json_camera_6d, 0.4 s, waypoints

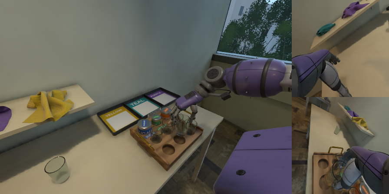R 166 105 541, -1 87 49, -100 1 -4, 55, tips 15 11 124, 24 81 125, 6 81 125, -10 43 56. L -534 362 7, 0 87 50, 66 37 -66, 96, tips 15 12 123, 21 -106 124, 4 -106 125, -13 -107 122. Base. Head -41 29. Camera 1321, 0 -87 -49
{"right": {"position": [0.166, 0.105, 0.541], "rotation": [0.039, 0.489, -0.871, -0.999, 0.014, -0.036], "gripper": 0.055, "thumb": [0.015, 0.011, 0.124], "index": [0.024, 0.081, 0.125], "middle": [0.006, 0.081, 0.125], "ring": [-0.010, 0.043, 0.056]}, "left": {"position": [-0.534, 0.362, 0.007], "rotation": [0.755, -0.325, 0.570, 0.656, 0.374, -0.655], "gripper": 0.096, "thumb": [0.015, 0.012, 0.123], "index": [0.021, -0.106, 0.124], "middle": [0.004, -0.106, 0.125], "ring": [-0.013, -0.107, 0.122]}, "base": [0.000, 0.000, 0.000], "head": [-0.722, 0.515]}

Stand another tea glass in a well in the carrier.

{"right": {"position": [0.167, 0.135, 0.558], "rotation": [0.040, 0.491, -0.870, -0.999, 0.019, -0.035], "gripper": 0.040, "thumb": [0.015, 0.023, 0.123], "index": [0.023, 0.076, 0.125], "middle": [0.006, 0.074, 0.124], "ring": [-0.010, 0.043, 0.056]}, "left": {"position": [-0.534, 0.362, 0.007], "rotation": [0.755, -0.325, 0.570, 0.656, 0.374, -0.656], "gripper": 0.096, "thumb": [0.015, 0.012, 0.123], "index": [0.021, -0.106, 0.124], "middle": [0.004, -0.106, 0.125], "ring": [-0.013, -0.107, 0.122]}, "base": [0.000, 0.000, 0.000], "head": [-0.722, 0.515]}
